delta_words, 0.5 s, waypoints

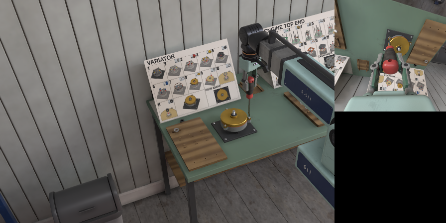R 241 893 1268, 0 100 0, -83 0 -56, 31. Base. Camera 1120, -7 62 78, 99 11 0

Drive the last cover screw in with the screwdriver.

R right 3 near 3 ccw 75 close 9 B500500500
